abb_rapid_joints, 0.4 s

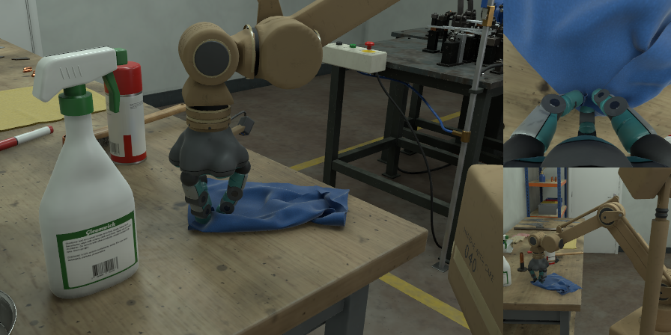R joints -17 43 120 0 90 -107, 641 192 924, 0 0 -100, -57 82 0, 15, tips 0 -18 120, 16 9 123, -14 8 122. Torso joints 48. Camera 529 867 1273, 7 -92 -39, -100 -9 2
MoveAbsJ [-17.5,43.2,119.9,0.0,90.0,-107.5], vmax, fine, tool0;
g_MoveTo 14.6;
Set_thumb [0.0,-17.9,119.9];
Set_index [16.4,9.5,122.8];
Set_middle [-14.2,8.2,122.4];
Set_torso [47.9];

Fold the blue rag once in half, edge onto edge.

MoveAbsJ [-17.5,43.4,120.1,-0.2,90.0,-107.5], vmax, fine, tool0;
g_MoveTo 2.0;
Set_thumb [0.0,-8.6,118.3];
Set_index [11.4,6.5,121.8];
Set_middle [-11.1,6.6,120.9];
